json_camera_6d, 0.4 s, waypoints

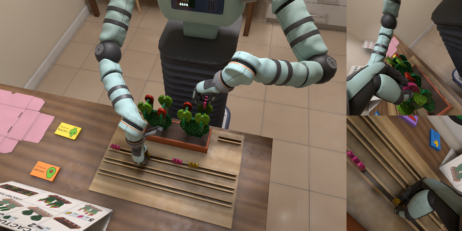R -105 146 986, 17 12 98, -21 97 -8, 10, tips 13 28 104, 18 50 105, 4 50 105. L 105 -47 851, 9 56 83, 97 13 -19, 5, tips 13 -30 104, 18 -47 105, 3 -48 105. Base. Camera 934, -6 -56 -83
{"right": {"position": [-0.105, 0.146, 0.986], "rotation": [0.963, 0.190, -0.190, -0.208, 0.975, -0.080], "gripper": 0.010, "thumb": [0.013, 0.028, 0.104], "index": [0.018, 0.050, 0.105], "middle": [0.004, 0.050, 0.105]}, "left": {"position": [0.105, -0.047, 0.851], "rotation": [0.212, -0.820, 0.531, 0.973, 0.128, -0.190], "gripper": 0.005, "thumb": [0.013, -0.030, 0.104], "index": [0.018, -0.047, 0.105], "middle": [0.003, -0.048, 0.105]}, "base": [0.000, 0.000, 0.000]}

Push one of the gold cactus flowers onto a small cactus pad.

{"right": {"position": [-0.105, 0.146, 0.985], "rotation": [0.963, 0.189, -0.192, -0.208, 0.974, -0.085], "gripper": 0.007, "thumb": [0.013, 0.029, 0.104], "index": [0.018, 0.048, 0.105], "middle": [0.004, 0.050, 0.104]}, "left": {"position": [0.105, -0.046, 0.853], "rotation": [0.211, -0.821, 0.531, 0.974, 0.128, -0.189], "gripper": 0.000, "thumb": [0.013, -0.032, 0.103], "index": [0.017, -0.045, 0.105], "middle": [0.003, -0.049, 0.105]}, "base": [0.001, 0.000, 0.001]}
